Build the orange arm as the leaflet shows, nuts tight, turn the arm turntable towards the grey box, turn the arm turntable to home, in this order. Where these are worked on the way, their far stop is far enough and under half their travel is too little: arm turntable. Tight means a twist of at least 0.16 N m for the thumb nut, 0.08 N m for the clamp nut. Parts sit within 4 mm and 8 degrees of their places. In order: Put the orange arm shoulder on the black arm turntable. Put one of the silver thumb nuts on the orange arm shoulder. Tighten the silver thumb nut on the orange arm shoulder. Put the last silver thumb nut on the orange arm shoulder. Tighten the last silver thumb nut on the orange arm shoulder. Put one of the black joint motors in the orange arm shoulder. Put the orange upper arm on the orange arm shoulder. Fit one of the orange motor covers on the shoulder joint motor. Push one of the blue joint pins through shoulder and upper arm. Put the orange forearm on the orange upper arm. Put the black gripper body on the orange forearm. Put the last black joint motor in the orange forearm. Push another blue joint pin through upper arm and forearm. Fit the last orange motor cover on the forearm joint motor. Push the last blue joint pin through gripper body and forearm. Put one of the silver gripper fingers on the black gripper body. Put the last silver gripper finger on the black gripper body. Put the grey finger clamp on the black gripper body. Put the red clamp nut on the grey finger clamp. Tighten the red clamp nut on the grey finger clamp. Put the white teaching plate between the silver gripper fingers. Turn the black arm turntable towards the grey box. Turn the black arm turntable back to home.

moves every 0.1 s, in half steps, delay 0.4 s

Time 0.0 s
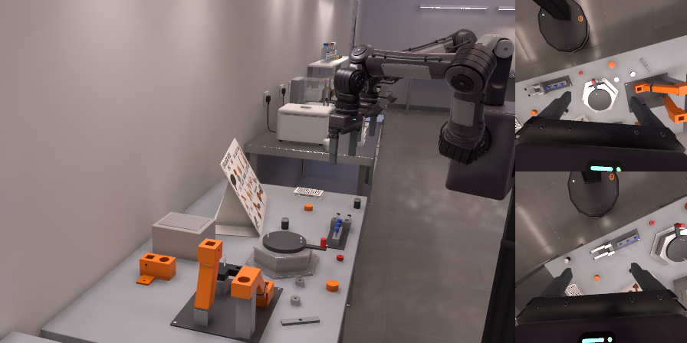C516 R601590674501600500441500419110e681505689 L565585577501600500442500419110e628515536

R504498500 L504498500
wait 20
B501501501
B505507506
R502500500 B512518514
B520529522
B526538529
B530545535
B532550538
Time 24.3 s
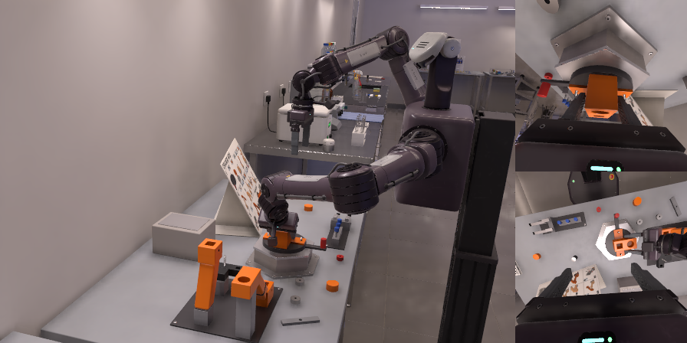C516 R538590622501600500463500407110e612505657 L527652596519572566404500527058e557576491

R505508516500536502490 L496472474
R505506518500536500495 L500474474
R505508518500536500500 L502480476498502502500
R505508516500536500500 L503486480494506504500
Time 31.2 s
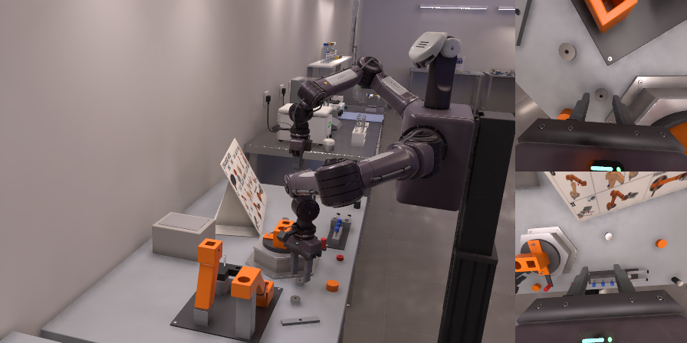C516 R541621657499600500527500596046e603532695 L540673565500600499437500578042e551576498

L500508500
hold
hold
hold
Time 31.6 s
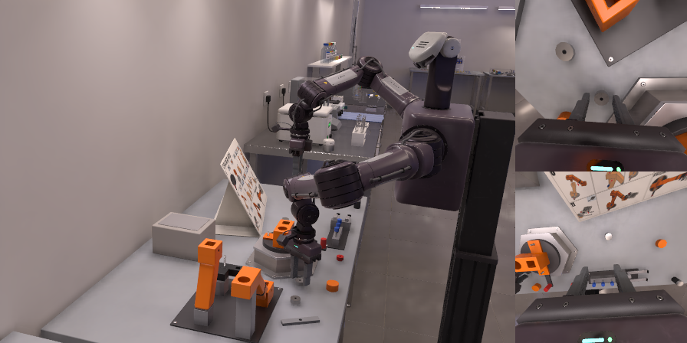C516 R541621657499600500527500596046e603532695 L540676565500600499438501578042e551577498

L504498502500500500493
L504498502500500500460
L504498502500500500460
L504498502500500500463
hold
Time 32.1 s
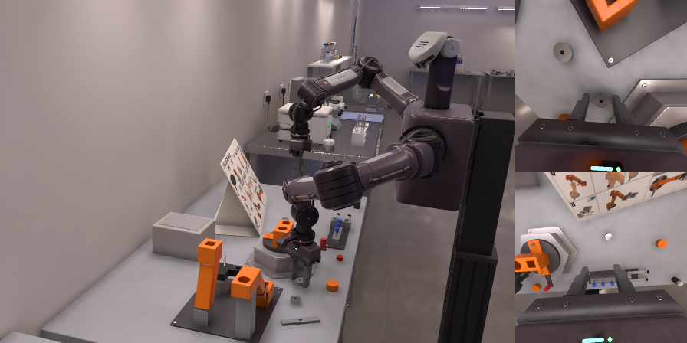C516 R541621657499600500527500596046e603532695 L539677565500600499438500578042e550578499

hold
hold
hold
hold
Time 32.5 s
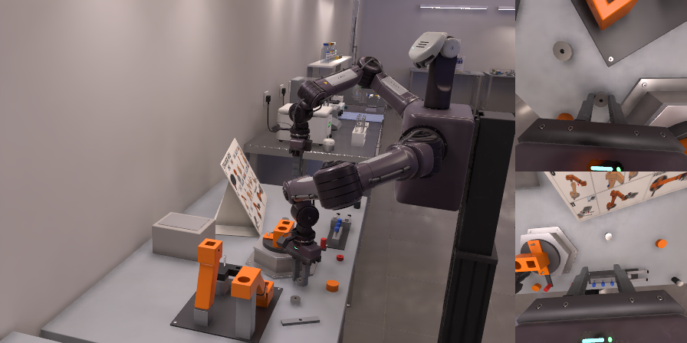C516 R541621657499600500527500596046e603532695 L540677566500600499438501578026e550578499

L502484500
L502470500
L502456500e500480498
L504444502e500476498
L503434508e496472502
Re496504496 L505432520e487462515
L505436536500504500500e478452532
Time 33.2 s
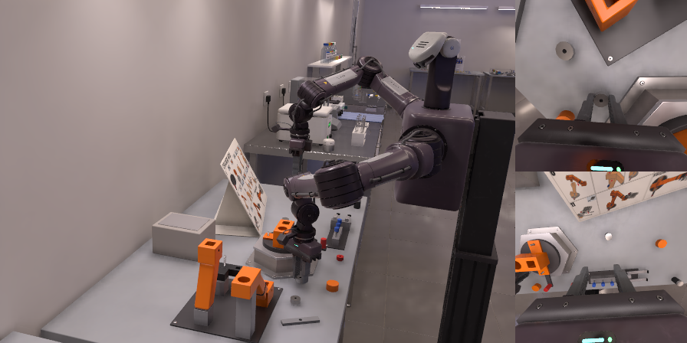C516 R541621657499600500527500596046e603532695 L540674565500600499437500578026e551577498

L506446549500508500500e470446548
L506458559498510500500e465446562
L505466569500510500500e467446574
L507474571500510500500e472446576
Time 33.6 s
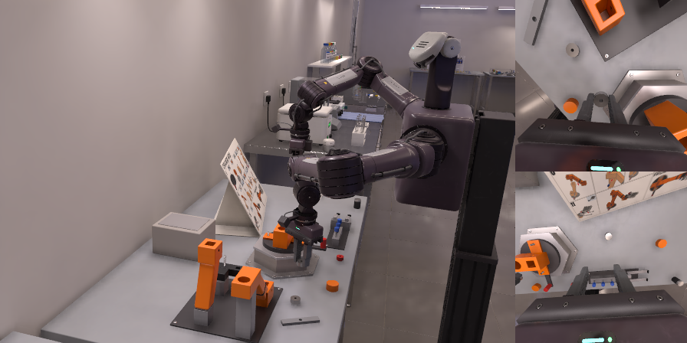C516 R541621657499600500527500596046e603532695 L540660568500600500437500578026e550570498

L507478569500510500500e476456576
R504498500 L505494563500510500500e479482569
L508510555502508500500e482502559
L507520541502506500500e487510545
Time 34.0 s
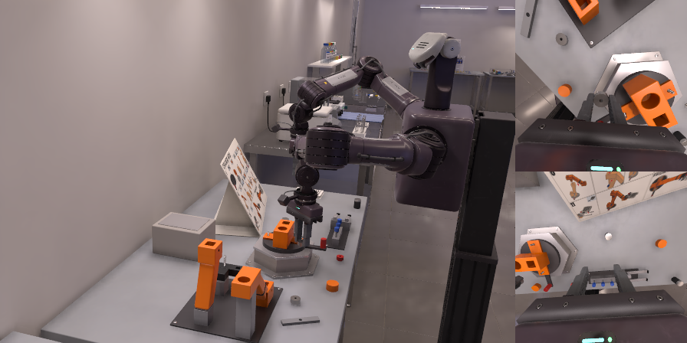C516 R541621657499600500527500596046e603532695 L541651580500600499443500582026e543558511

L504518526
L503510510500502500500
L504500502
hold
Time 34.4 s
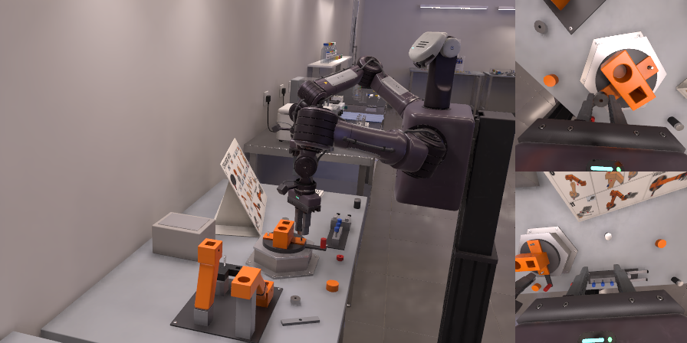C516 R542621657499600500527500596046e603531695 L542649594500600499449501586026e539552526

hold
hold
hold
hold
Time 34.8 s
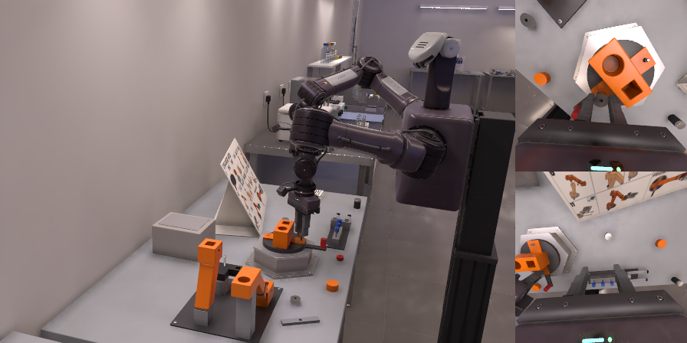C516 R541620657499600500527500596046e603532695 L542652598500600499451501587026e538553530

L500500498
hold
hold
hold
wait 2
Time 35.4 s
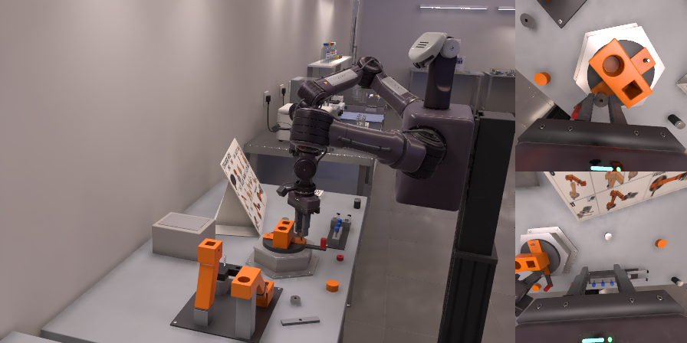C516 R541620657499600500527500596046e603532695 L542652598500600499451500587026e538553530

L502500500
L504502500
L504502500
L502504500
L502504498
L502504498
L502504500
L502502500
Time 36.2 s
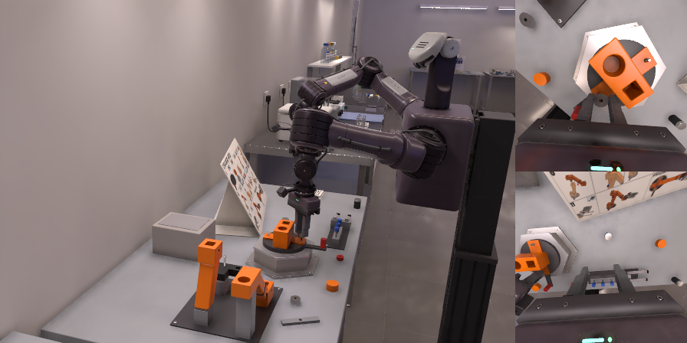C516 R541620657499600500527500596046e603532695 L542653598500600499451500587026e537554530

L502502500
L502504500
L502504500
L502502498
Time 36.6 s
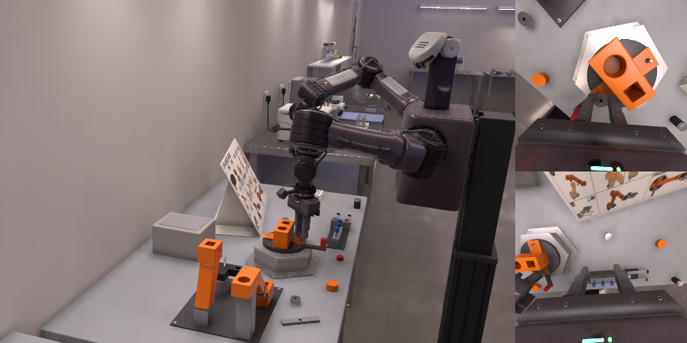C516 R541620657499600500527500596046e603532695 L542654598500600499451500587026e537554531

L502502500
L502504500
L502498500
hold
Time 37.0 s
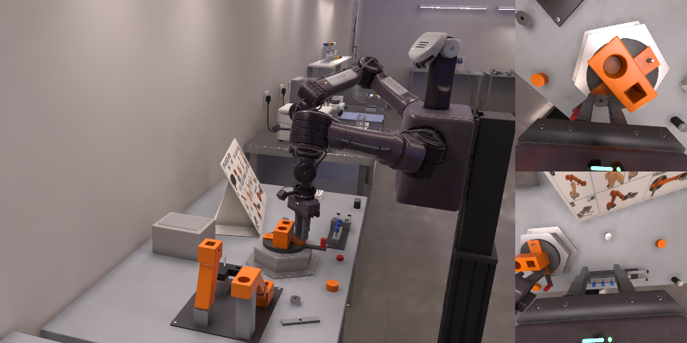C516 R542620657499600500527500596046e603532695 L542655598500600499451500587026e537555531

hold
hold
hold
hold
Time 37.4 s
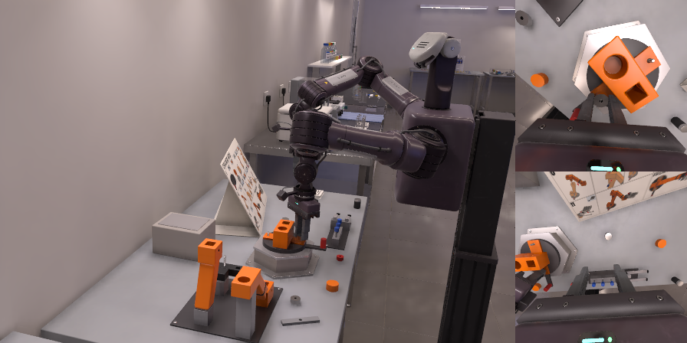C516 R542620657499600500527500596046e603532695 L542655598500600499451500587025e537555531

L502498500500500500505
hold
hold
hold
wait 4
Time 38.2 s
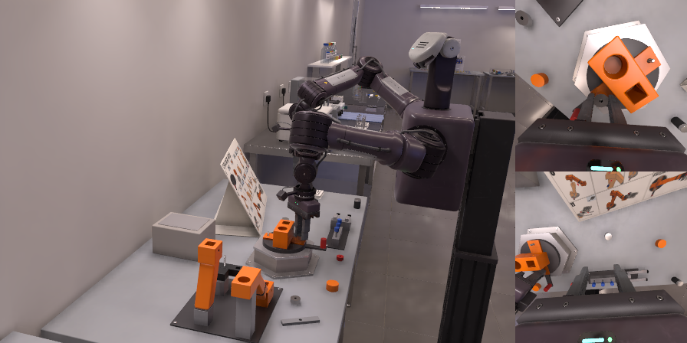C516 R541620657499600500527500596046e603532695 L542655598500600499451501587025e537555531

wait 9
L502498500500508502500
L502498500500520502500
L502498500500526500500
L502498500500530500500
L502498500500530500500
L502498500500530500500
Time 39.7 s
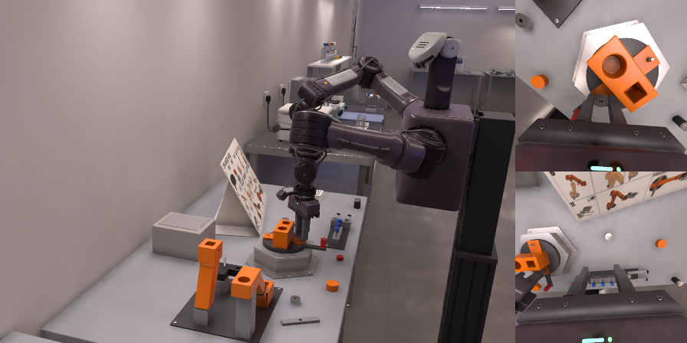C516 R541620657499600500527500596046e603532695 L542655598499600499455500589025e537555531

L502498500500530500500
L502498500500530500500
L502498500500530500500
L502498500500530500500
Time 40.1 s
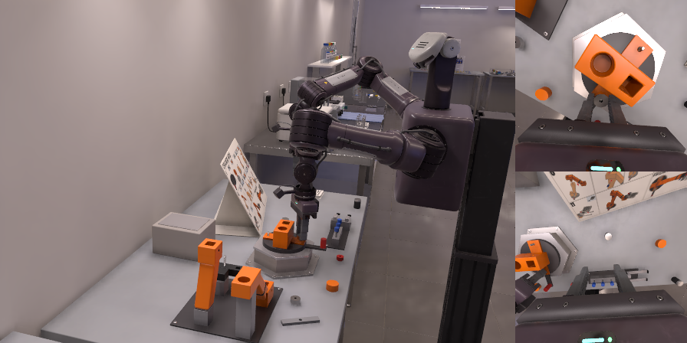C516 R542620657499600500527500596046e603532695 L542655598499600499476501597025e537554531

L502498500500530500500
L502498500500530500500
L502498500500528500500
L502498500500528500500
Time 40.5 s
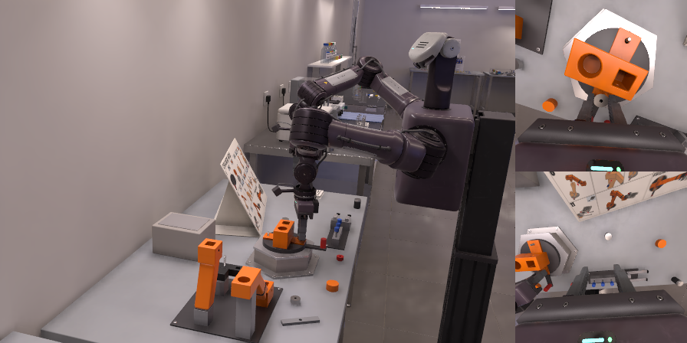C516 R541620657499600500527500596046e603532695 L542655598499600499500501600025e537554531

L502498498500530500500
L502498498500530500500
L502498500500530500500
L502498500500530500500
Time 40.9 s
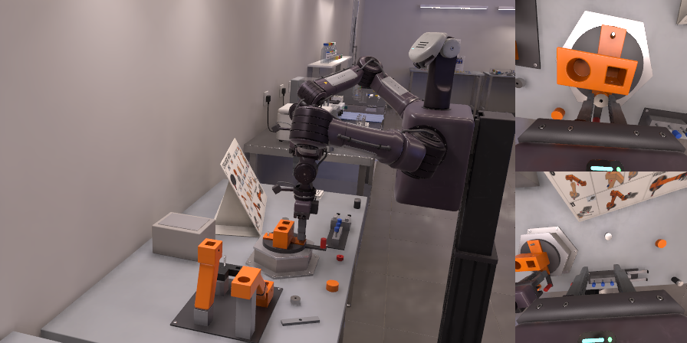C516 R541620657499600500527500596046e603532695 L542655598499600500522501598025e537553532

L502498500500522500500
L502498500500510500500
hold
hold
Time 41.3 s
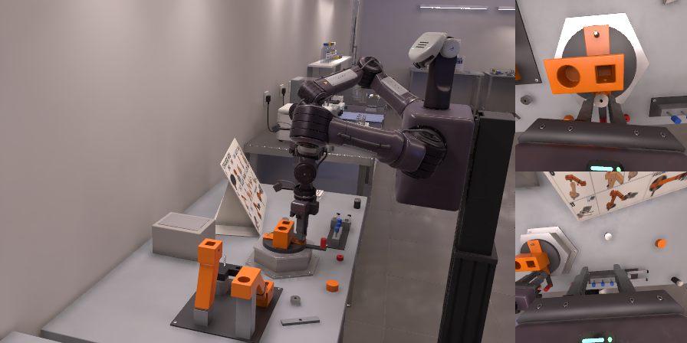C516 R542620657499600500527500596046e603532695 L542655598499600500545501590025e538552532

L502498500500516500500
L502498500500548500500
L502498500500568500500
L502498498500556500500
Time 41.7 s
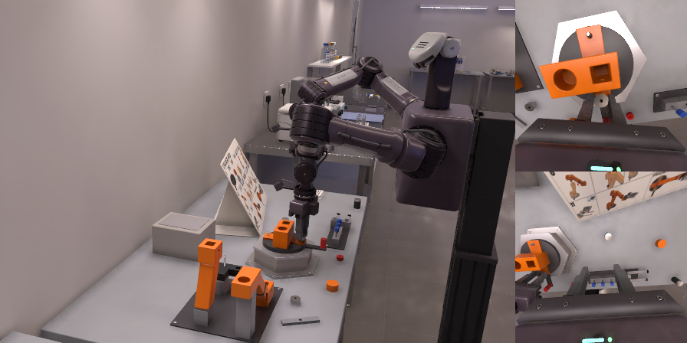C516 R541620657499600500527500596046e603532695 L542655598499600500551501586025e538552532

L502498498500526500500
hold
hold
L502498500500500500514e493540487
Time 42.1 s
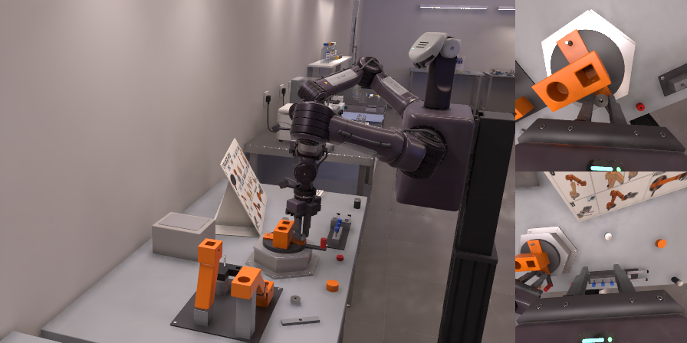C516 R542620657499600500527500596046e603532695 L542655598499600500578501562025e538550533

Le488578475
Le491574481
hold
hold
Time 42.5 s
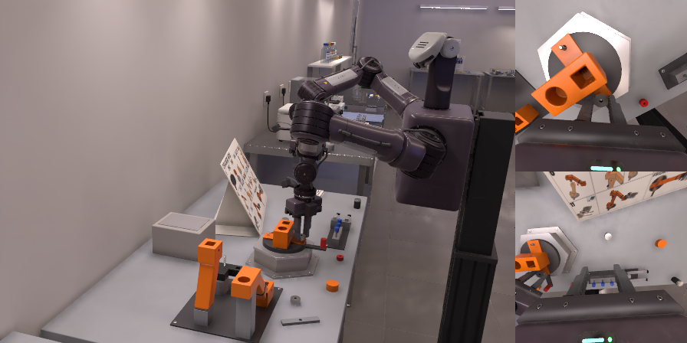C516 R542621657499600500527500596046e603532695 L542655598499600500582501557025e538550533

hold
hold
L502500498
hold
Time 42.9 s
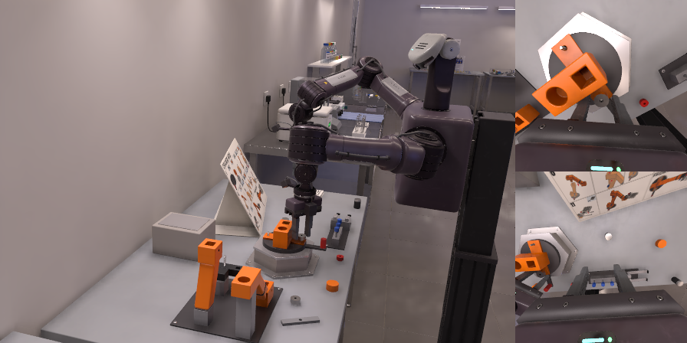C516 R541620657499600500527500596046e604532695 L542655598499600500582501557039e536563529

hold
hold
hold
hold
hold
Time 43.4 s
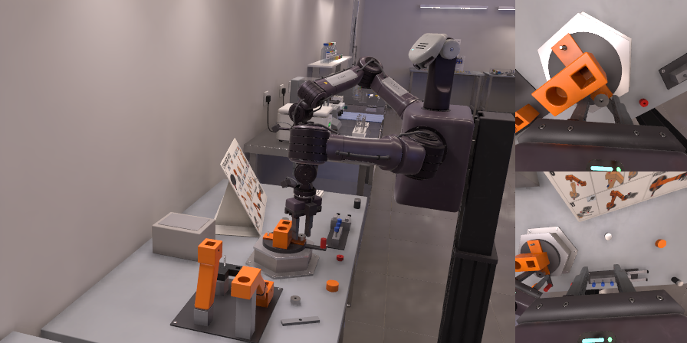C516 R541621657499600500527500596046e604532695 L542655598499600500582501557039e536563528

L502500500500458500492e501472512
L502500500500416500500e501466512
L502496500500404500500e500484506
L504498500500402500500e500490506
L502500500500402500500e500496504
L502498498500402500500e500508500
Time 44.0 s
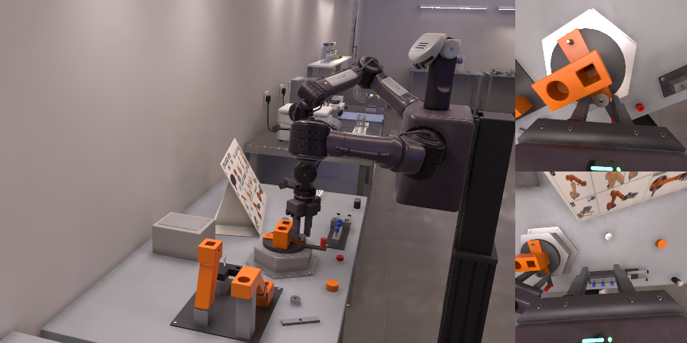C516 R541620657499600500527500596046e604532695 L542656598499600500567501574039e537560529

L500496500500402502500e500496502
L502500498500410502500e500492506
L502498500500444500500
hold
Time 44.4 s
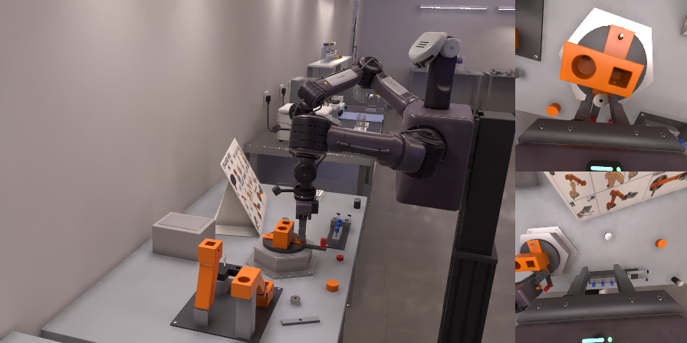C516 R542621657499600500527500596046e603532695 L542656598500600500498500600031e537557530

hold
L502500498500500500492
hold
hold
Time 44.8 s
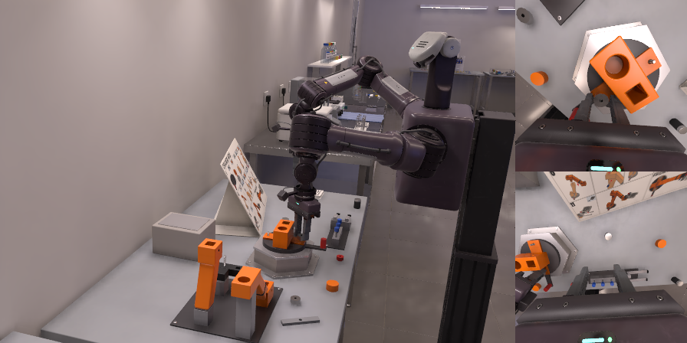C516 R542620657499600500527500596046e603531695 L542655598500600499448500585031e537557530

L502498500
L502498500500508502500
L502498500500546502500
L502498500500586500496
L502498500500602500500e503482508
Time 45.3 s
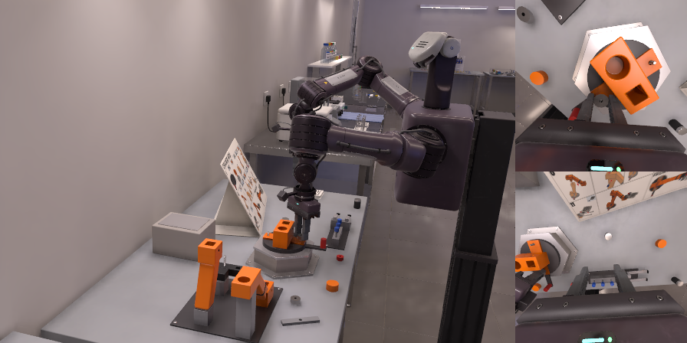C516 R541621657499600500527500596046e603531695 L542656598500600499448500585026e537557530

L502498500500606500500e503478510
L502498500500606500500e503482510
L502498500500606500500e503482510
L502498500500606500500e503482510
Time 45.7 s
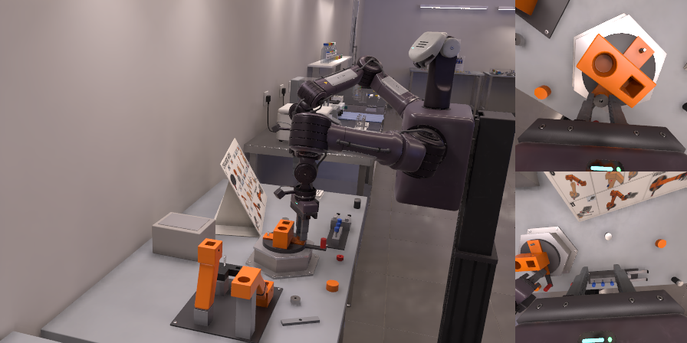C516 R542620657499600500527500596046e603531695 L542656598499600500480500598026e537556531

L502500498500598500514e503484510
L502500498500560500506
L502500498500520500500
hold
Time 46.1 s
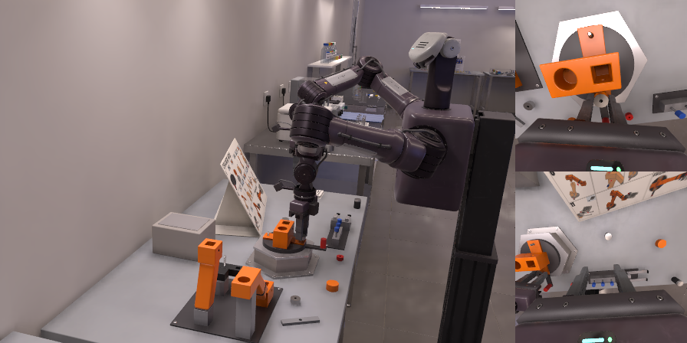C516 R542621657499600500527500596046e603532695 L542656598499600500558500581026e538551532

hold
L502498500
L502498500500492500500
L502498500500454500500
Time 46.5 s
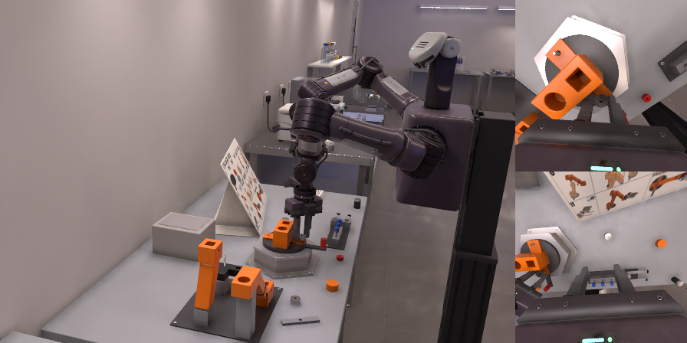C516 R542620657499600500527500596046e603532695 L542656598499600500589500546030e538549533

L502498500500414502500
L502498498500398500500
L502498500500396500500e496516498
L502498500500394500500e496514500
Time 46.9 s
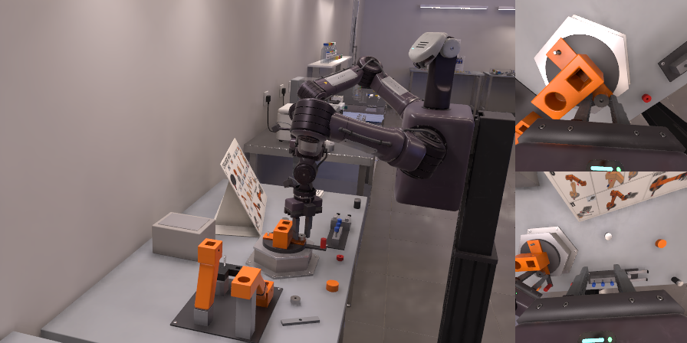C516 R542621657499600500527500596046e603532695 L542656598500600500588500548032e538549533

L502500500500394500500e496518498
L502500500500394500500e496518498
L502498498500402500500
L502498498500440502500
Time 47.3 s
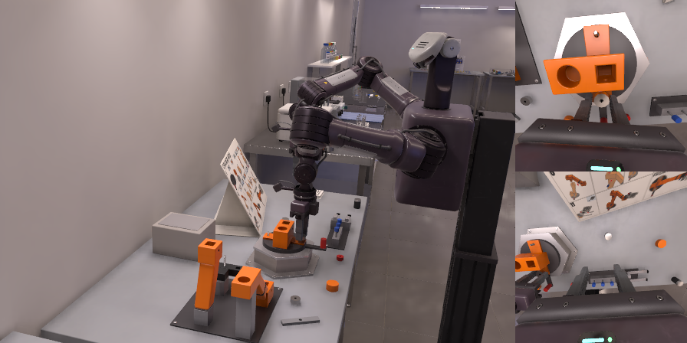C516 R541621657499600500527500596046e603532695 L542655598499600500533500594032e537553531

L502500500500480500500
hold
L502498500500500500491
hold
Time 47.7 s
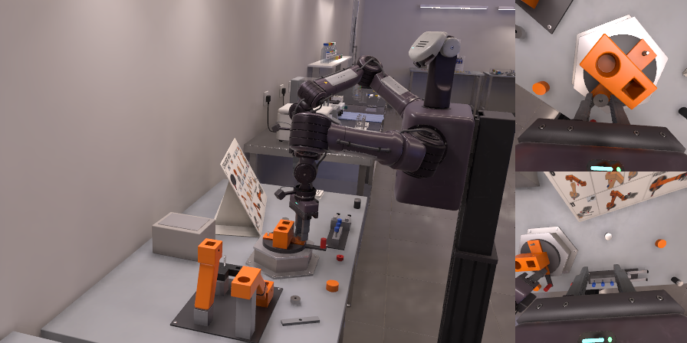C516 R541620657499600500527500596046e603531695 L542655598500600500456500590032e537557530

hold
hold
hold
hold
L502498500500508500500
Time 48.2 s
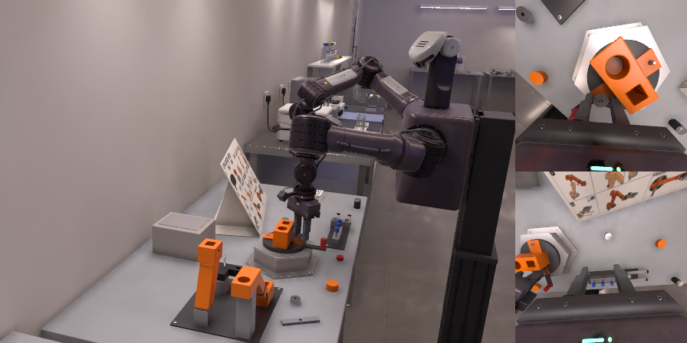C516 R541621657499600500527500596046e603531695 L542656598500600500448500585032e537557530

L502498500500546500497
L502498500500586500500
L502498500500602500500e503480510
L502498500500606502500e503476512
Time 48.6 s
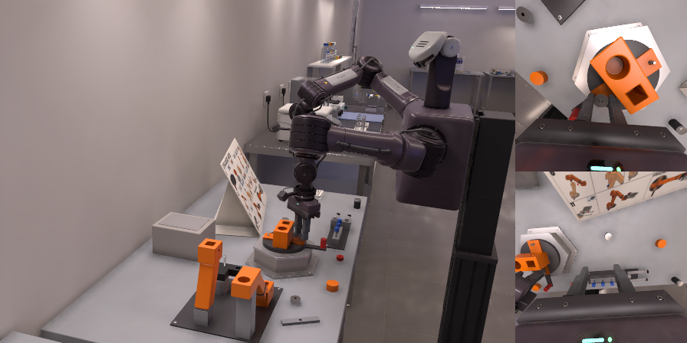C516 R542620657499600500527500596046e603531695 L542655598500600500448500585025e537557530

L502498500500606502500e503482510
L502498500498606500500e503482510
L502498498498606500500e503482510
L502500498500598500515e503482510
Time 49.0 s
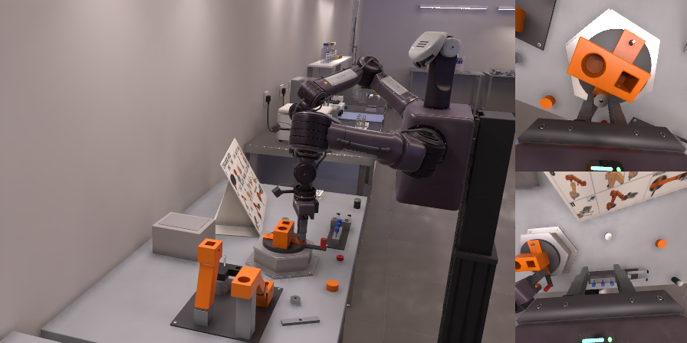C516 R541621657499600500527500596046e603532695 L542656598500600500500500600025e537555531

L502500498500560500506
L502498498500520500500
hold
hold
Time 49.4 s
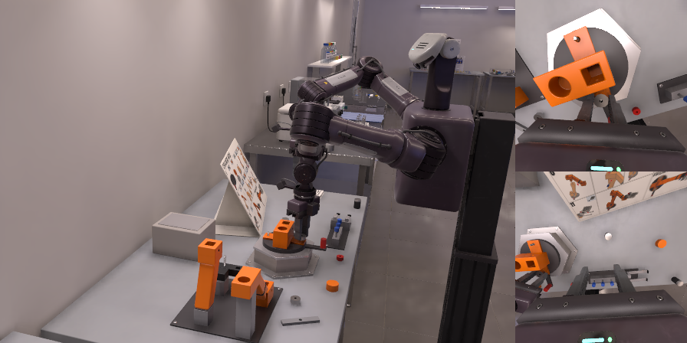C516 R541620657499600500527500596046e604532695 L542656598499600500573501568025e538550533

hold
L502500500
hold
hold
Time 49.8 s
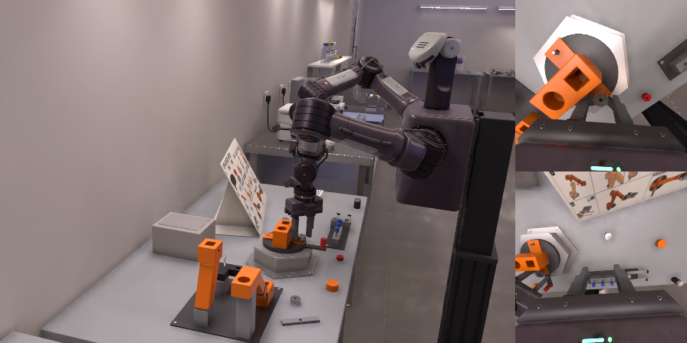C516 R542620657499600500527500596046e603532695 L542655598500600500589500546040e538548533

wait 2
L502498500500454500500
L502498500500408500500
L502500498500394500500
L502500500500394500500e496518498
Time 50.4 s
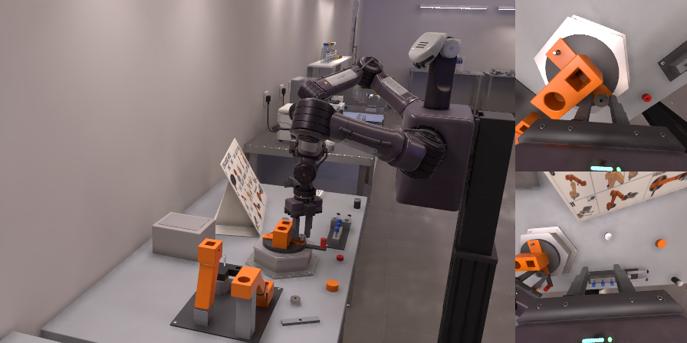C516 R542620657499600500527500596046e603532695 L542656598499600500589500546031e538549533

L502498500500394502500e496514500
L502498500500392502500e496518498
L502500500500392500500e496518496
L502500498500402500500e496518498
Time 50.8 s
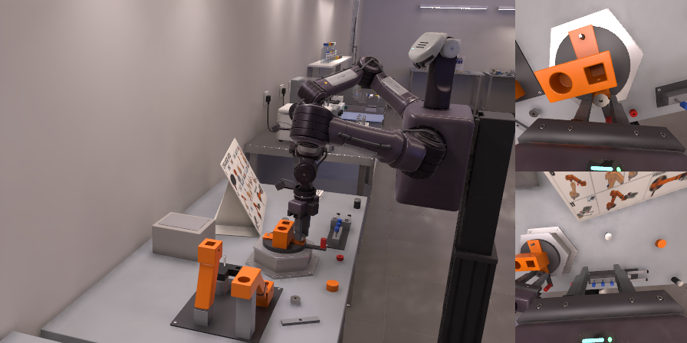C516 R541620657499600500527500596046e603532695 L542656598500600500551500586031e538552532

L500498498500440500500e498510500
L502500500500480500500
hold
L502498500500500500491
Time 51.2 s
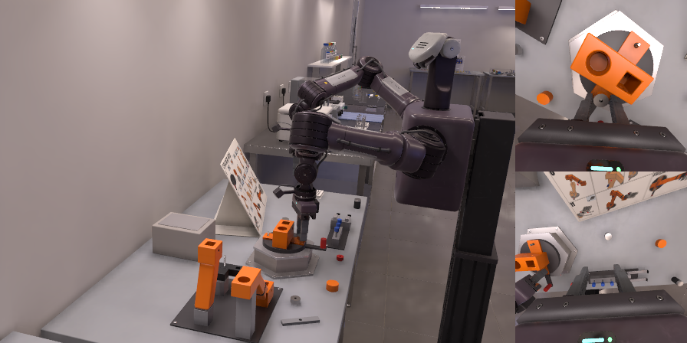C516 R542621657499600500527500596046e603532695 L542656598499600500471500596031e537556531

hold
hold
hold
L502498500500508500500
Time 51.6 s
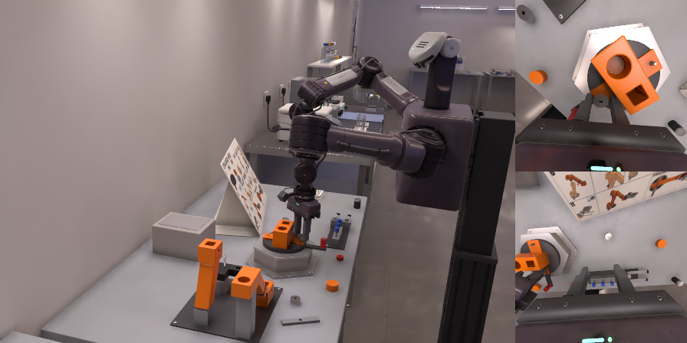C516 R541621657499600500527500596046e603532695 L542656598499600499446500584031e537557530

L502498500500546500500
L502498500500586500496
L502498500500604500500
L502498500500606500500e503478510
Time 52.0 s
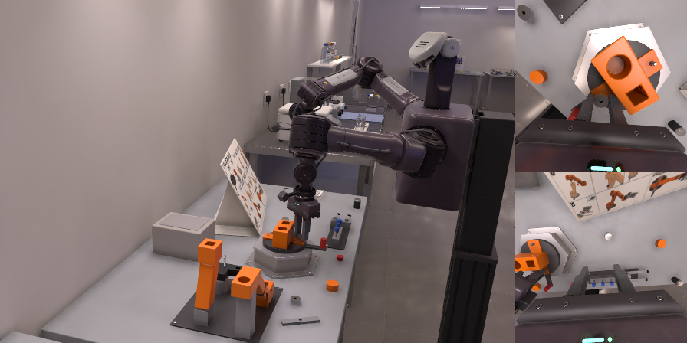C516 R542620657499600500527500596046e603532695 L542656598500600499447500585026e537557530

L502498500500608500500e503476512
L502498500500608500500e503480510
L502498500500606500500e503482510
L502498500500598500515e503484510
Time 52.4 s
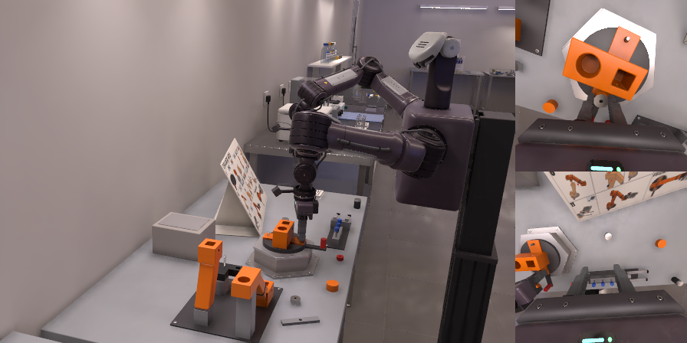C516 R542620657499600500527500596046e603532695 L542656598500600500509500600025e537555531

L502498500500560500506
L502498498500520502500
hold
L502498500500500500500
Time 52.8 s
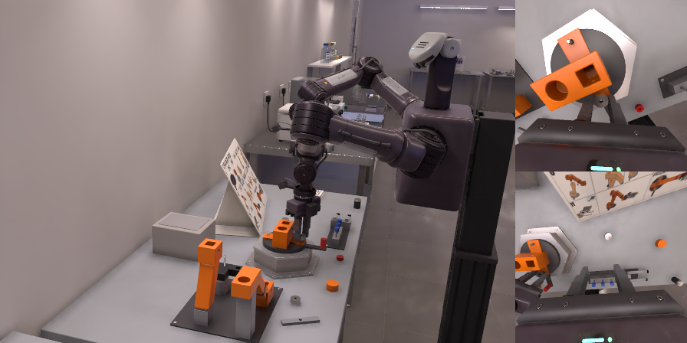C516 R542621657499600500527500596046e603532695 L542656598500600500579500561025e538550533

hold
hold
hold
L502498498500492500500
